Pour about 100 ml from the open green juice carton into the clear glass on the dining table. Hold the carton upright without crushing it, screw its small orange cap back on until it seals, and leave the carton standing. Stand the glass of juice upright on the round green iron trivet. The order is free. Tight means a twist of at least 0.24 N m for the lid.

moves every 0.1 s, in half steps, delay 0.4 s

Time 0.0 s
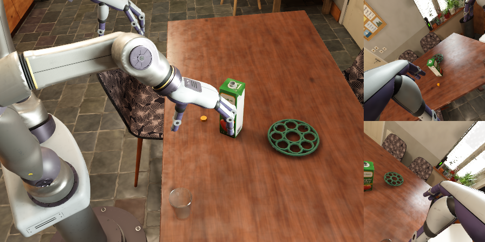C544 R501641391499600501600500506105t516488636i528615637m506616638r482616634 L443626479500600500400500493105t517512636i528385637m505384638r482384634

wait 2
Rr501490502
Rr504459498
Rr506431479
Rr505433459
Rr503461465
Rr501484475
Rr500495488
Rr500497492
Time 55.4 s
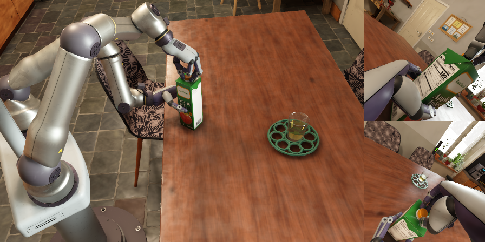C544 R492679490500600501592500461016t510534636i524567637m506567637r489528570 L490710490580517443442501419062t515490637i526412638m506411637r485411634

Lr502506499
R500500500500504500500 Lt502462493r502506499
Rt519540480i498481492m500482491 Lr502506499
Rt518539482m500483492 Lr502506499
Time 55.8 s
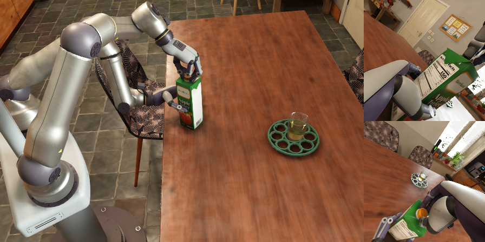C544 R492679490500600501590501457017t512534636i524568637m506567637r489528570 L490710490580517443442501419062t515490637i526412638m506411638r485411634

Rt510520494i499491497m500492496 Lr502506499
Rt499500500i500499500m500501500 Lr502506499
Rt500499500i500501500 Lr502506499
Rt501499500i500502500m500502500 Lr502506500
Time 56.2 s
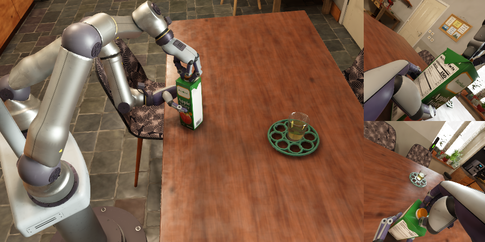C544 R492679490500600501589501455017t512534636i524568637m505567637r489528570 L490710490580517442441501419062t515490637i526412638m505411638r485411634

Rt502499500i500502500m500502500 L500498500r502506500
R500500500500502500500t502498500i500503500m500503500 Lt503462493r502506499
Rt504491500i501509500m500509500r500500508 Lr502506499
Rt505485500i501515501m500514501r500501512 Lr502506499
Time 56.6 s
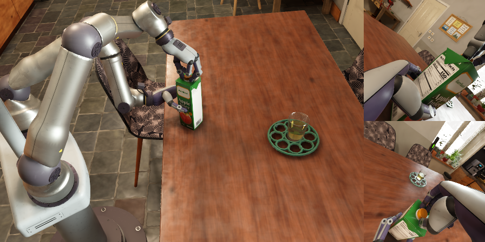C544 R492679490500600501589501455020t510531636i524569637m505568637r489528570 L490710490580517443442501419062t515490637i526412638m505411638r485411634

Rt504489500i501511500r500501512 Lr502506499
Rt502495500r500502509 Lr502506499
Rt501500500i500501500r500502506 Lr502506499
Rm500501500 Lt503464494r502506499
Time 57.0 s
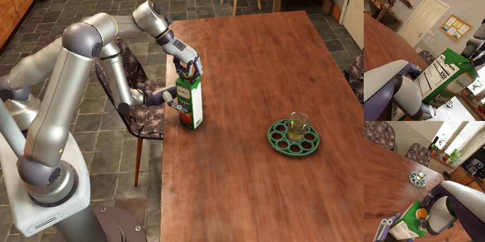C544 R492679490500600502589501454029t512528636i524574637m505573637r489528572 L490710490580517443442501418062t515490637i526412638m505411637r485411634

Rr500501502 L500502500t501482499i499510499m500505499r501503500
Lt499500500i500499500m500499500r500499500
Rr500500501 Lt500501500
Lt500501500i500498500m500498500r500498500
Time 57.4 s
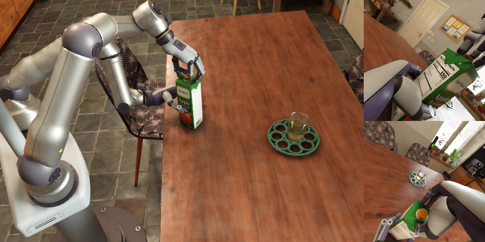C544 R492679490500600501589501454050t516517636i526584638m505584638r489530586 L490710490581517443442501418062t515490637i526412638m506411637r485411634

Lt500501500i500498500m500498500r500498500
Lt500502500i500497500m500497500r500496500
Lt500506500i501492500m500492500r499492500
Lt501510500i501487500m500487500r499487500
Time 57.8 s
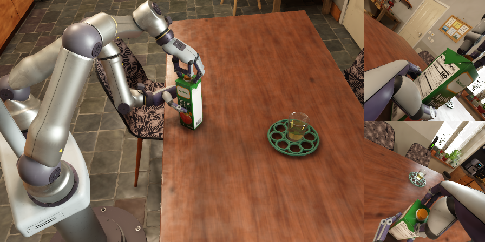C544 R492679490500600501589501454050t517518636i526585638m506585638r489531588 L490710491581516443442501418066t515493637i526410638m506410638r485410634

Lt501510500i501487500m500486500r499487500
L500500500m500491500r499491500
hold
Ri500501500m500501500
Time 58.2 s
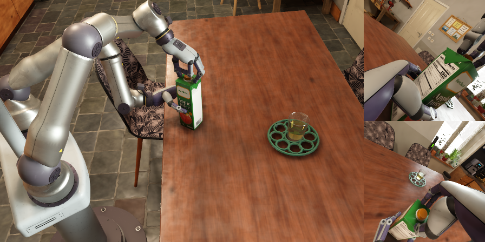C544 R492679490500600501589501454050t517518636i526585638m506585638r489531588 L490710490581517443442501418073t516495637i526406638m505406638r484405634

R500486500t500497501i500503500m500503500 L488498509t500503500i500496500m500496500r500496500
R500466500t500500501i500501500m500501500 L468494522t500502500i500498500m500499500r500499500
R501448485t500495500i501505500m500505500 L448486538t500504499i501494499m500495500r499494500
R504440465m500505500 L431478549t500505499i501494499m500494500r499494500
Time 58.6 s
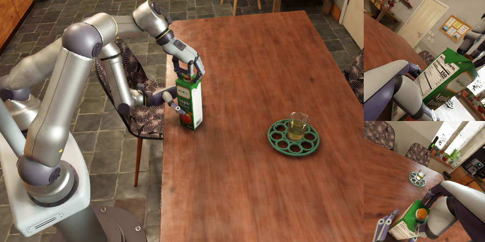C544 R492679490500600501589501454050t517518636i526585638m506585638r489531588 L490710490581517443442501418096t516505637i528393638m505393638r483392634

R505438444t500495500i500505500m500505500 L428466557
R505442429t500497500i500502500m500503500 L434454559
R507448424t500496500i500504500m500504500 L448454549
R509456429t500496500i500502500 L468466535
